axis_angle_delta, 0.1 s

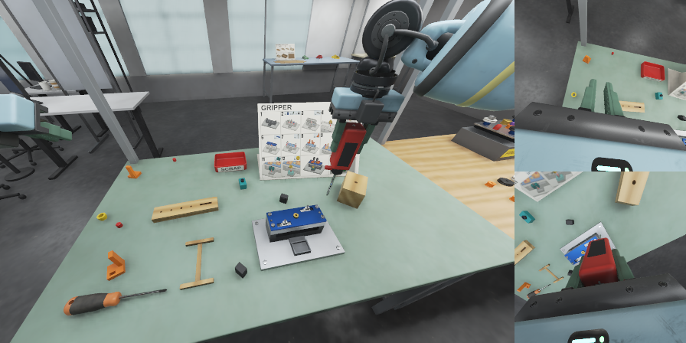R 531 -206 278, 0 1 -100, -14 -99 -1, 42. L 517 422 316, 71 11 -70, 15 -99 0, 16. Base. Head 0 40. Camera 190 0 491, 76 0 -64, 0 -100 0

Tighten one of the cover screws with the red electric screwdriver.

right position: -1.8 2.6 -0.5; rotation: 0.00 0.11 0.99 4.5; gripper: 3.2
left position: 0.0 0.0 0.0
base: 0.0 0.0 0.0
head: 0.1 0.1
